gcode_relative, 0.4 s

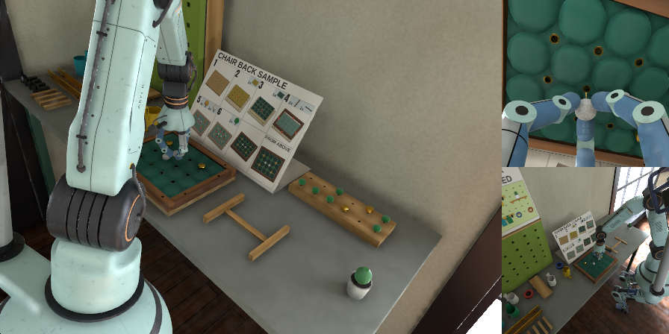R 341 155 84, 0 0 -100, 46 89 0, 15, tips 0 -14 146, 13 8 146, -14 8 146. Base. Camera -320 -393 678, 73 35 -59, 50 -86 12

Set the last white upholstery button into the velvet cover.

G91 G1 X-0.6 Y1.3 Z-6.5 A0.0 B0.0 C0.0 S0.3
